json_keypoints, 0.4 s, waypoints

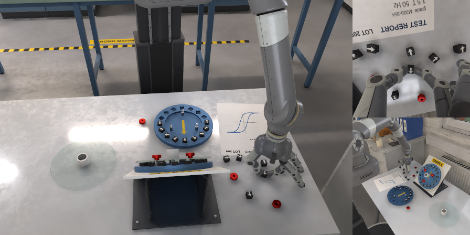R 635 246 766, 2 3 -100, 43 90 3, 13, tips 0 -20 175, 30 114 165, 0 16 178, -30 114 165. Base. Camera 1176 -184 1600, -71 15 -69, 20 98 1
{"arm": {"points": [633.1, 242.3, 886.4, 627.9, 230.9, 765.9, 642.2, 260.5, 767.0], "thumb": [0.0, -20.5, 175.3], "index": [30.3, 113.9, 165.2], "middle": [0.0, 15.7, 177.6], "ring": [-30.3, 114.2, 165.4]}, "base": [0.0, 0.0, 0.000]}

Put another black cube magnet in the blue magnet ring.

{"arm": {"points": [633.1, 242.5, 897.2, 630.8, 236.8, 776.9, 639.5, 254.9, 777.5], "thumb": [0.0, -11.7, 172.3], "index": [30.3, 100.7, 173.4], "middle": [0.0, 1.7, 172.6], "ring": [-30.3, 101.9, 173.6]}, "base": [-0.2, 0.0, 0.000]}
